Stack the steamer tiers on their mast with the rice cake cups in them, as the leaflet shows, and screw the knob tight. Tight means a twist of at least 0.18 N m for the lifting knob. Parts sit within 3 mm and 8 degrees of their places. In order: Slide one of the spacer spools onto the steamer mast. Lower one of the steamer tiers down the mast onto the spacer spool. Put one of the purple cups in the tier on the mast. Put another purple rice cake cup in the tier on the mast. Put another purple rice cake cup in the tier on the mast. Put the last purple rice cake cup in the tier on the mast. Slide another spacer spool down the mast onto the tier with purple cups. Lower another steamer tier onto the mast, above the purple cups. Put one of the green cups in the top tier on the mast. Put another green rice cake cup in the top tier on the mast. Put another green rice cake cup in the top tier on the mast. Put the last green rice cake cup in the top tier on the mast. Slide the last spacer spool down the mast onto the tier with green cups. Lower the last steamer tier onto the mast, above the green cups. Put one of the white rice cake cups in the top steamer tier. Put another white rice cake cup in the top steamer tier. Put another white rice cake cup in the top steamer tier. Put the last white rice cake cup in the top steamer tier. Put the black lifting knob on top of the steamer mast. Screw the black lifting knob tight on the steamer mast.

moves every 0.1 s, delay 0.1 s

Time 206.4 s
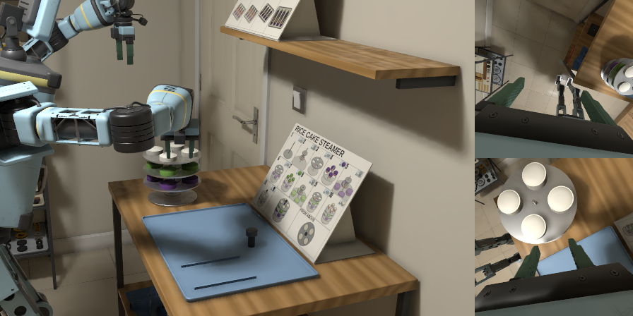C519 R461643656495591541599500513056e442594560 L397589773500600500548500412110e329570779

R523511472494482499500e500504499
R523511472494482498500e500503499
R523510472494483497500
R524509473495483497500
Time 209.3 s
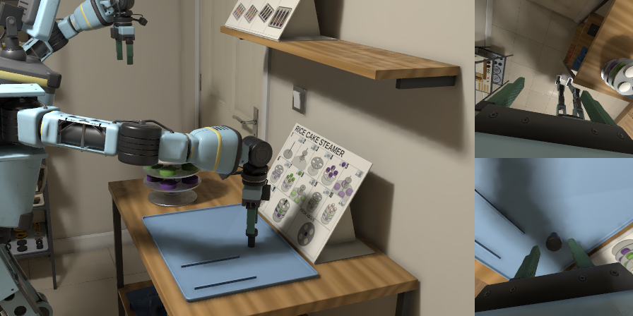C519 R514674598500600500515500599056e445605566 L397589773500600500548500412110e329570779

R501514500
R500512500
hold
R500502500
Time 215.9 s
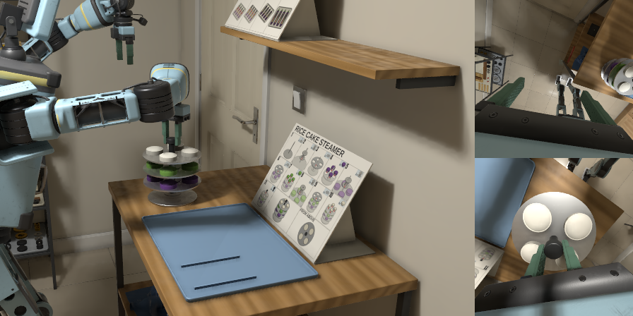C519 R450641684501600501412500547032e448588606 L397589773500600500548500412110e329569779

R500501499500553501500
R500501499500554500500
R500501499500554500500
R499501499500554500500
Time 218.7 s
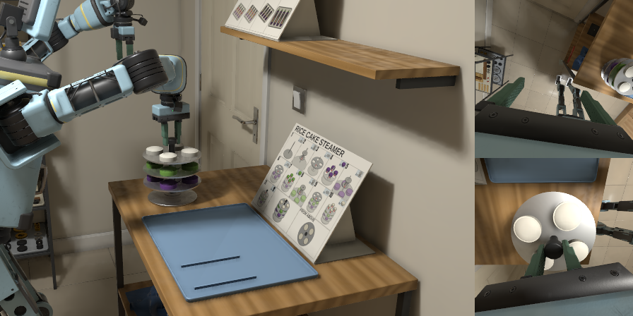C519 R450641684500600501417501444032e442570608 L397590773500600500548500412110e329570779

R500500500500500500514
R500500500500500500512
hold
hold
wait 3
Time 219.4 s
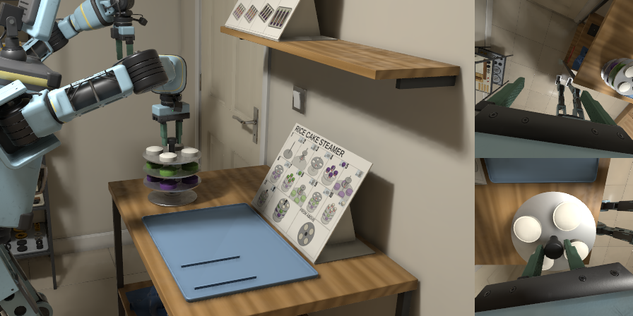C519 R450641684500600501417501444044e442570608 L397589773500600500548500412110e329570779

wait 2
R501500499
R501500499500488500500
R500500499499467500500
R500500500499452500500
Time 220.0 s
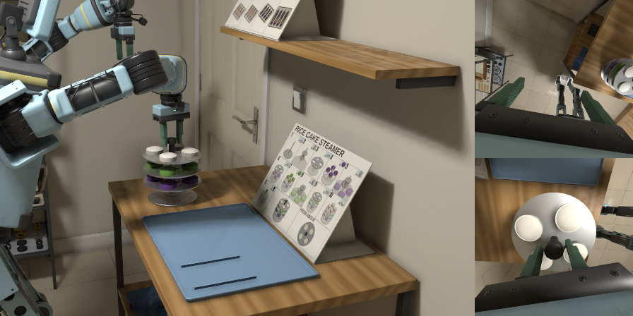C519 R450641684500600500432500427044e443571608 L397589773500600500548500412110e329570779

R500500500500447500500
R500500500500446500500
R500501500500446500500e503508498
R500500500500446500500
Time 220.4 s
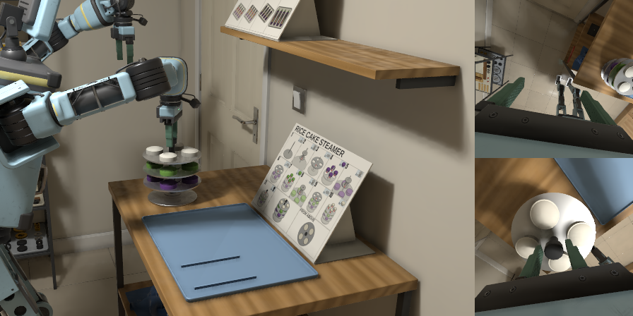C519 R450641684500600500505500400044e445575607 L397589773500600500548500412110e329570779

R500500500500446500500
R500500500500446500500
R500500500500446500500e501504499
R500500500500446500500
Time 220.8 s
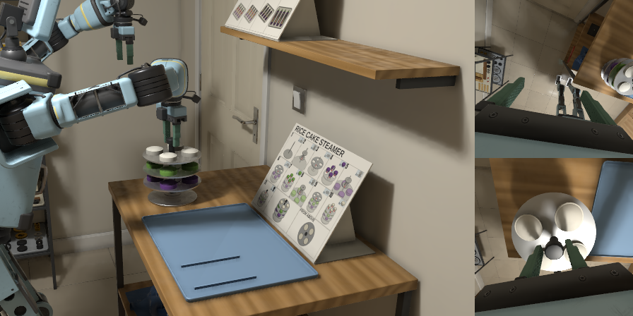C519 R450641684501600500576500435044e446578606 L397589773500600500548500412110e329570779

R500500500500446500500
R500501500500447501500
R500500500500447500500
R500500500500446500500
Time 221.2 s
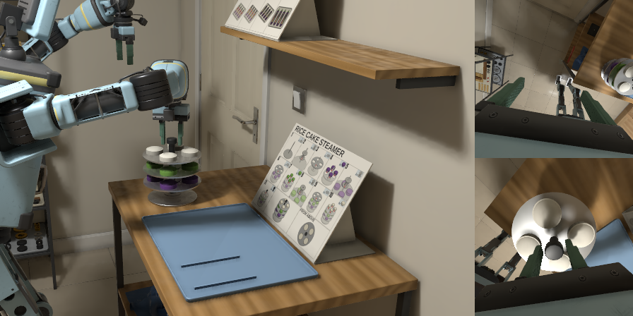C519 R450641684500600501600500509044e447582606 L397590773500600500548500412110e329569779

R500501500500446500500e501504500
R500500500500446500500
R500500500500446500500
R500500500500446500500
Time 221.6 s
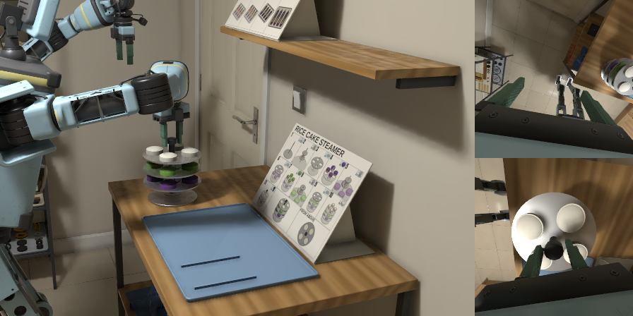C519 R450641684500600501570499572044e447583606 L397589773500600500548500412110e329569779

R500500500500446500500
R500500500499446500500e500502501
R500500500500446500500
R500500500500446500500
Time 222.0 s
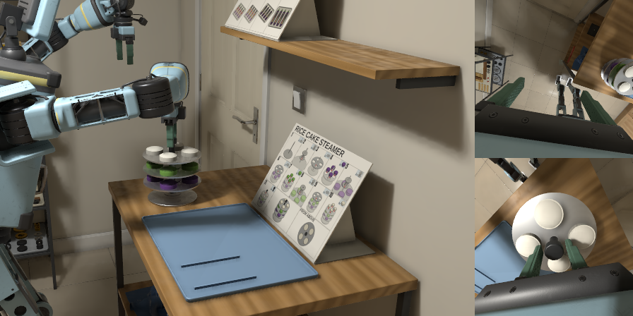C519 R450641684500600501486499599044e447586606 L397589773500600500548500412110e329569779

R500501500500447500500
R500500500500447500500
R500500500500446500500e500500501
R500500500500458500500
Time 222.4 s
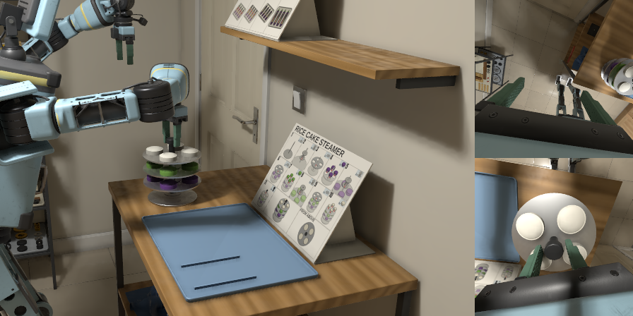C519 R450642684500600501426500567044e448588606 L397589773500600500548500412110e329569779

R500499500500479500500
hold
hold
R500500500500501500482
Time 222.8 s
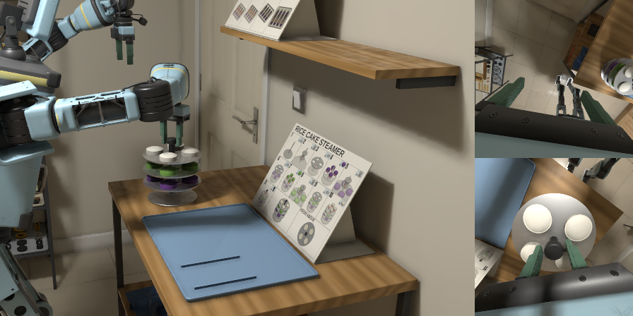C519 R450641684500600501410500543044e448588606 L397589773500600500548500412110e329569779

hold
hold
hold
R500500500500504500500
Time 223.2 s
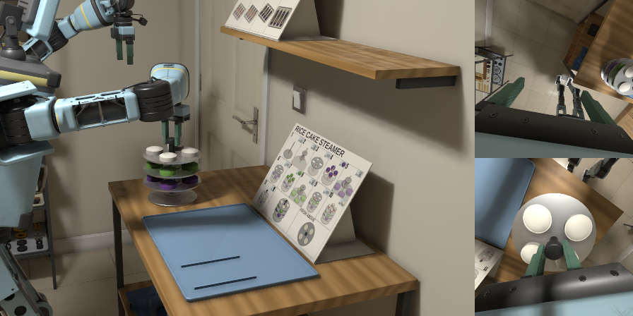C519 R450641684500600501410500543032e448588606 L397589773500600500548500412110e329569779

R500500500500522500493
R500500500500542500504
R500500500500552500500
R500500500500554500500
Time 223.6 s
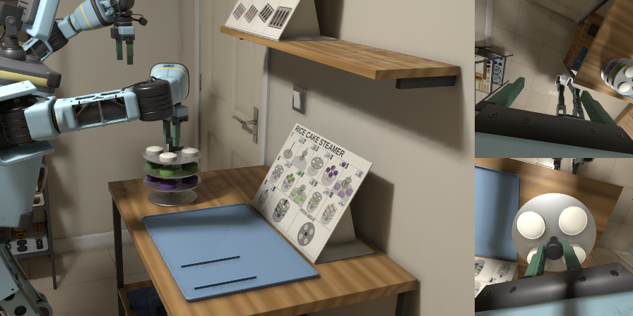C519 R450641684500600501444499583032e448587606 L397589773500600500548500412110e329569779

R500500500500554500500
R500500500500554500500e499493501
R500500500500554500500
R500500500500554500500
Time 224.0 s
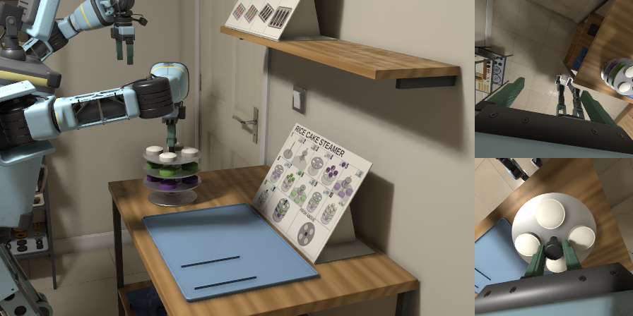C519 R450641684500600501520499598032e447585606 L397590773500600500548500412110e329570779

R500500500500554500500
R500500500500554500500
R500500500500554500500e498492501
R500500500500554500500
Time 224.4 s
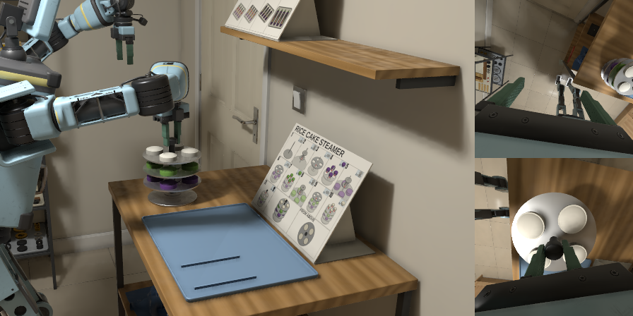C519 R450642684500600501585499553032e447583606 L397589773500600500548500412110e329569779

R500500500500554500500
R500500500500554500500
R500500500500554500500
R500500500500553500500e498491501
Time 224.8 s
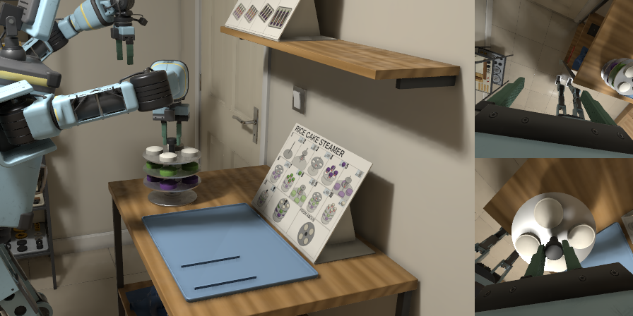C519 R450642684500600501597500475032e446581606 L397590773500600500548500412110e329569779

R500500500500553500500
R500500500500554500500
R500500500500554500500
R500499500500554500500
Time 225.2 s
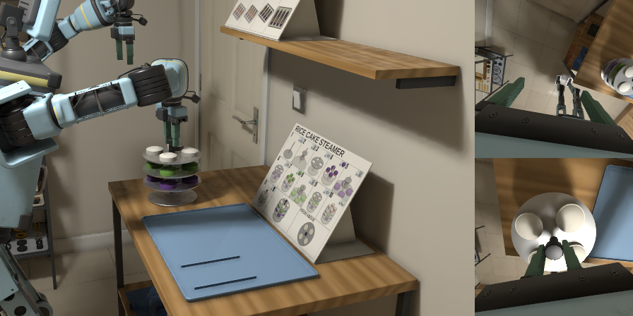C519 R450642684500600501558500419032e446578606 L397589773500600500548500412110e329570779

R500499500500554500500e496489502
R500499500500554500500
R500499500500554500500
R500499500500554500500
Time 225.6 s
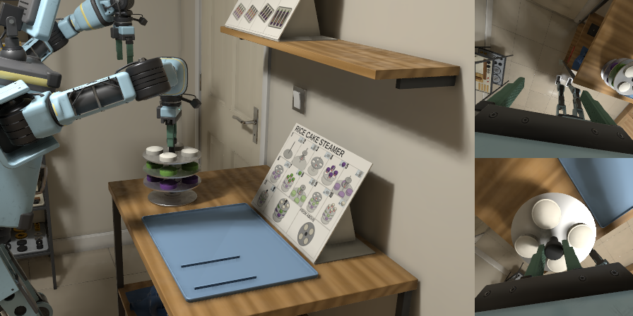C519 R450642684500600500472501404032e444574607 L397589773500600500548500412110e329570779

R500499500500554500500
R500499500500550500500
R500499500500532500500
hold
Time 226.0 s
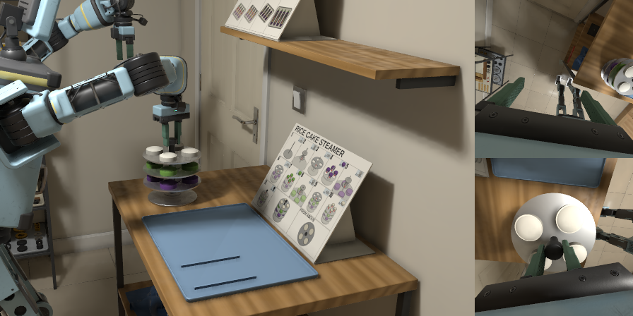C519 R450642684500600501418500442032e443571608 L397589773500600500548500412110e329570779

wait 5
R500498500
hold
hold
R500498500500500500514
R500498500500500500512
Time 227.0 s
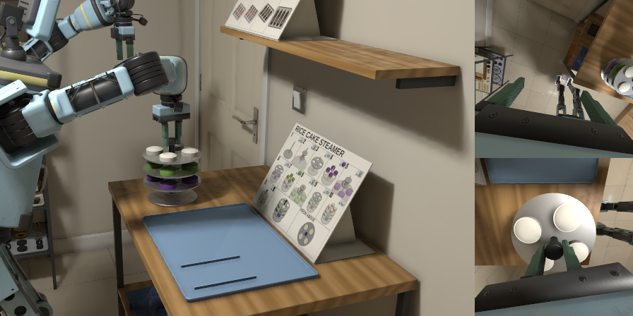C519 R450642684500600501418500443032e443571608 L397589773500600500548500412110e329570779

hold
hold
R500501500500488500500
R500501500500467500500e501502500
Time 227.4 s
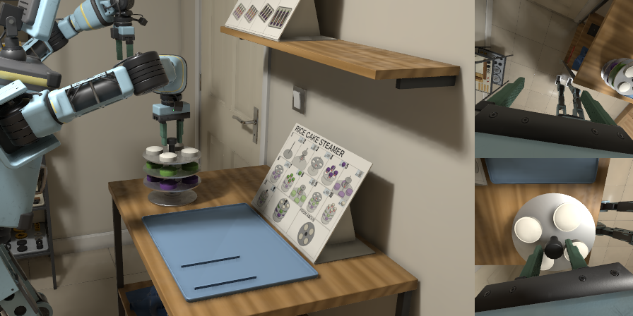C519 R450641684500600501422501438044e443571608 L397590773500600500548500412110e329570779

R500501500500452500500
R500500500500447500500
R500499500500446500500
R500500500500446500500
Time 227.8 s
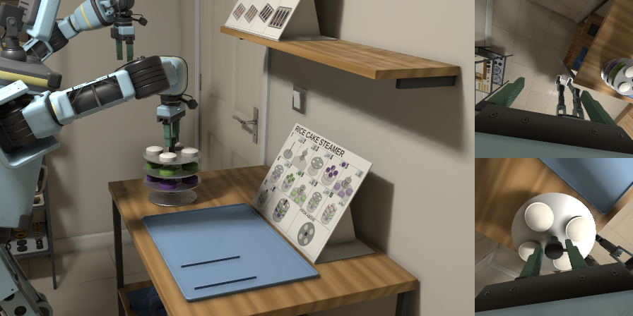C519 R450641684500600501475501403044e444573607 L397589773500600500548500412110e329570779

R500501500500446500500
R500500500500446500500
R500500500500446500500e501504499
R500500500500446500500
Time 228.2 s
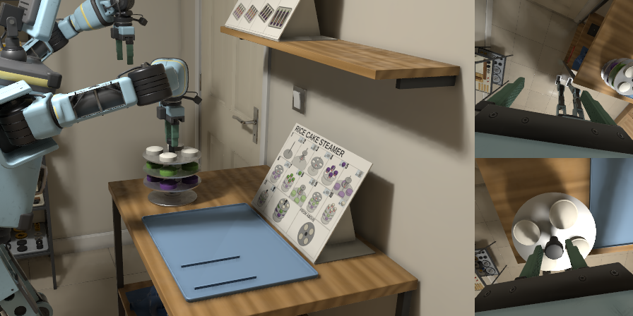C519 R450641684500600500561500421044e446578607 L397589773500600500548500412110e329570779

R500500500500446500500
R500501500500447500500
R500500500500446500500
R500499500500446500500
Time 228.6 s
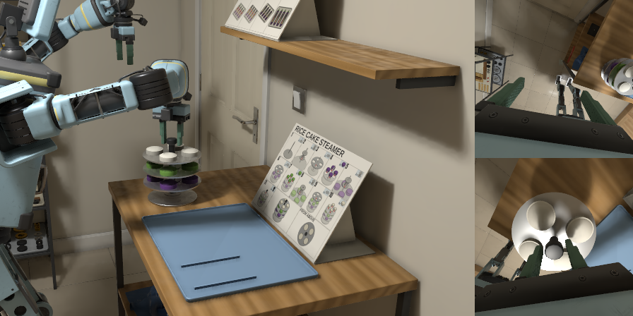C519 R450641684500600500598500479044e446580606 L397590773500600500548500412110e329570779

R500500500500446500500e501504499
R500500500500446500500
R500500500500446500500
R500500500500446500500
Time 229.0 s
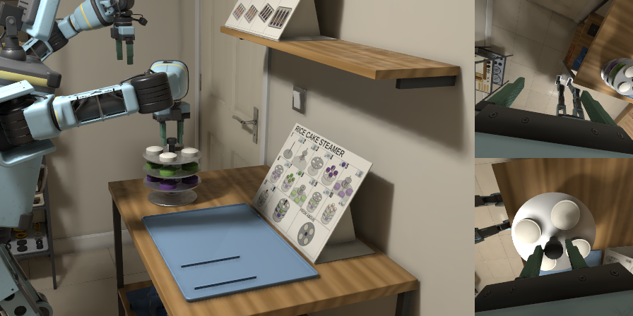C519 R450641684501600500582499557044e447583606 L397589773500600500548500412110e329569779

R500500500500447500500e501504500
R500500500500447500500
R500500500500446500500
R500500500500446500500
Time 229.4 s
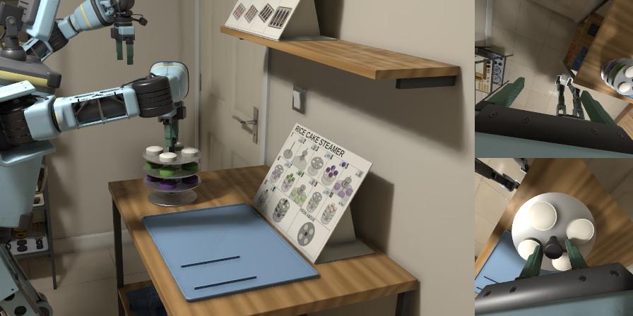C519 R450641684501600501517499599044e447585606 L397589773500600500548500412110e329570779

R500500500499446500500e500502501
R500500500499446500500
R500500500500446500500
R500501500500446500500
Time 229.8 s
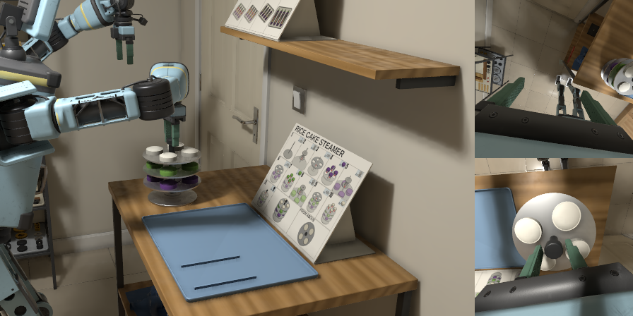C519 R450641684501600501440500580044e448587606 L397589773500600500548500412110e329569779

R500500500500458500500
R500499500500480500500
R500500500
hold
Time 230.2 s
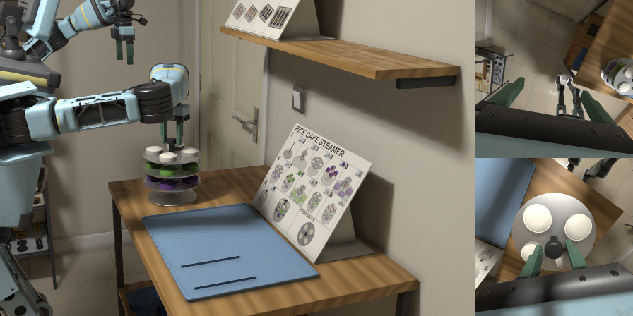C519 R450641684500600501410500543044e448589606 L397589773500600500548500412110e329569779

hold
hold
hold
R500501500
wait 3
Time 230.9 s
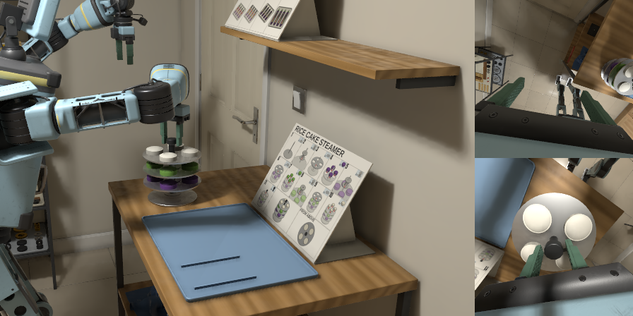C519 R450641684500600501410500544044e448589606 L397589773500600500548500412110e329569779

R500500500500500500482
hold
hold
hold
R500500500500512500500
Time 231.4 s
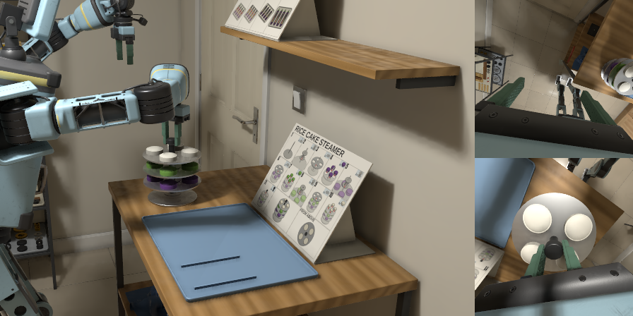C519 R450641684500600501410500544032e448589606 L397589773500600500548500412110e329569779

R500500500500533500493e499494500
R500500500500548500504
R500500500500553500500
R500500500500554500500
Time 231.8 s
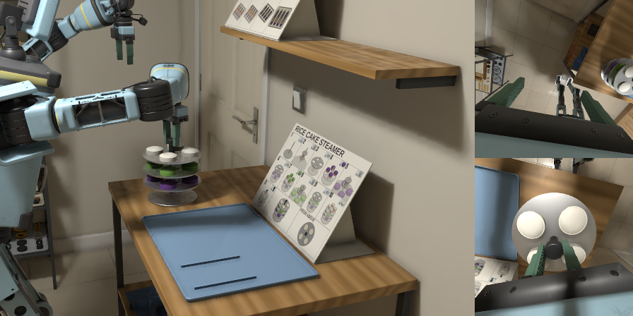C519 R450642684501600501436500577032e448587606 L397589773500600500548500412110e329569779

R500500500500554500500
R500500500500554500500e499493500
R500500500500554500500
R500500500500554500500
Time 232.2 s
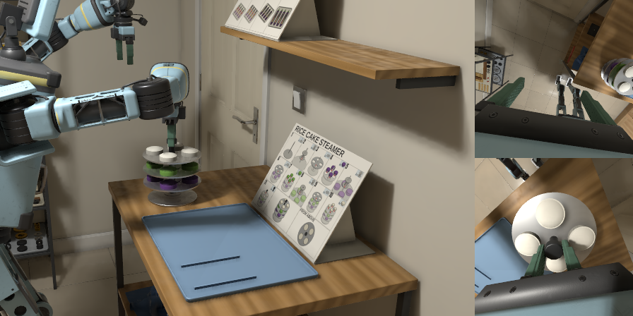C519 R450642684500600500511500599032e447586606 L397590773500600500548500412110e329569779

R500500500500554500500
R500500500500554500500
R500500500500554500500e498492500
R500500500500554500500
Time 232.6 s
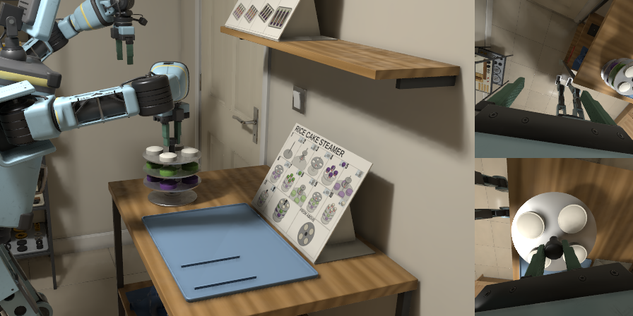C519 R450642684500600500585500553032e447583606 L397589773500600500548500412110e329569779

R500500500500554500500
R500500500500554499500
R500499500500553499500
R500499500500553500500e498491501
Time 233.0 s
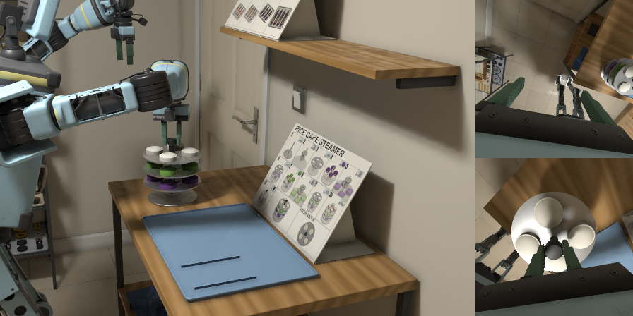C519 R450642684500600501599500485032e446581606 L397590773500600500548500412110e329569779

R500499500500554499500
R500499500500554499500
R500499500500554500500
R500499500500554500500
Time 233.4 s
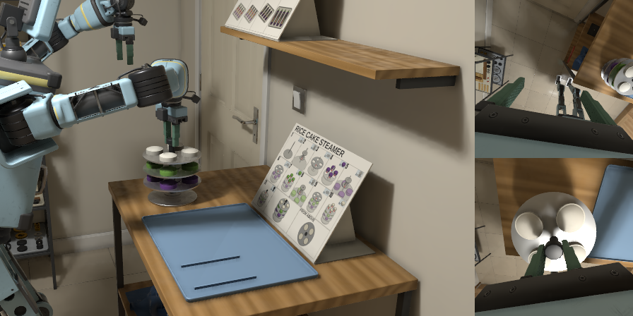C519 R450642684500600501558501419032e446578606 L397589773500600500548500412110e329570779

R500499500500554500500e496489503
R500499500500554500500
R500499500500554500500
R500499500500554500500
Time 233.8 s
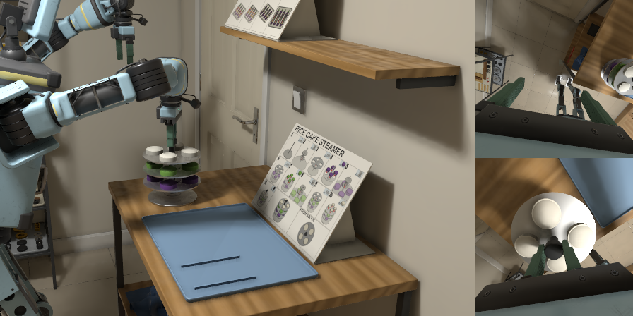C519 R450642684500600501482501402032e444574607 L397589773500600500548500412110e329569779

R500499500500554500500
R500499500500542500500
R500499500500521500500
hold
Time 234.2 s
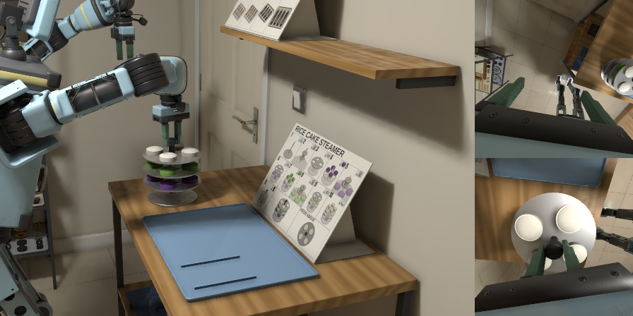C519 R450642684500600501418501442032e443571608 L397589773500600500548500412110e329569779

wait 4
R500498500
hold
hold
R500498500500500500514
R500498500500500500512
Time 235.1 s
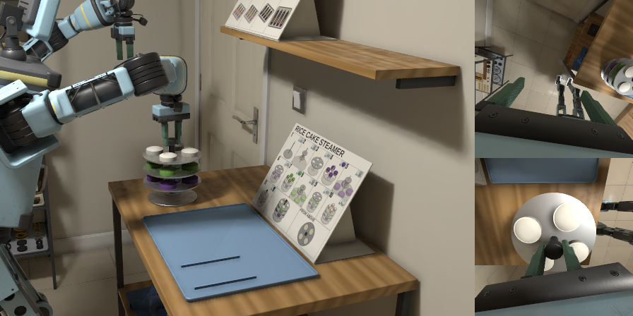C519 R450642684500600501417501444032e443571608 L397589773500600500548500412110e329569779

hold
hold
R500501500499488500500
R500501500499467500500
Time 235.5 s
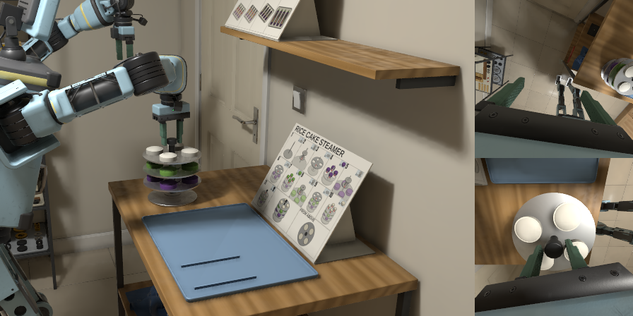C519 R450641684501600501417501444044e443571608 L397589773500600500548500412110e329569779

R500500500500451500500e503507497
R500500500500447500500
R500500499500446500500
R500500500500446500500
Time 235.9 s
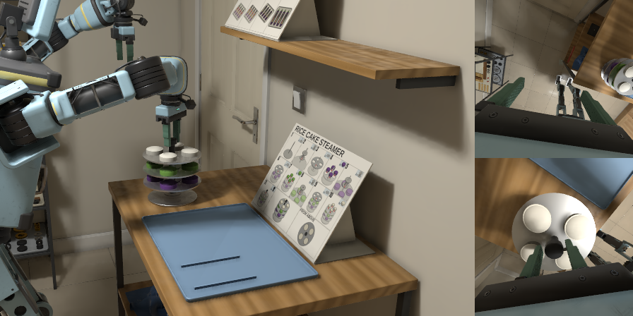C519 R450641684501600501466501406044e444574607 L397590773500600500548500412110e329570779

R500500500500446500500e502506499
R500500500500446500500
R500500500500446500500
R500501500500446500500
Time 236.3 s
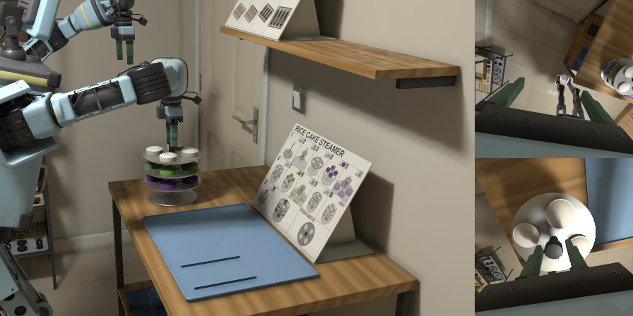C519 R450641684500600501553500415044e446578606 L397589773500600500548500412110e329569779

R500500500500447500500
R500500500500447500500e501504500
R500500500500446500500
R500499500500446500500
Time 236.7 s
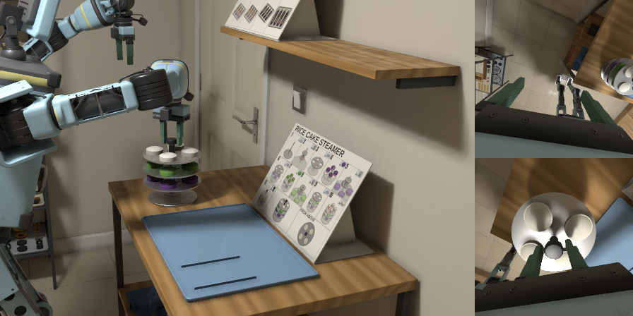C519 R450641684500600501595500470044e446581606 L397589773500600500548500412110e329569779

R500501500499446500500
R500500500500446500500
R500500500500446500500e501503500
R500500500500446500500
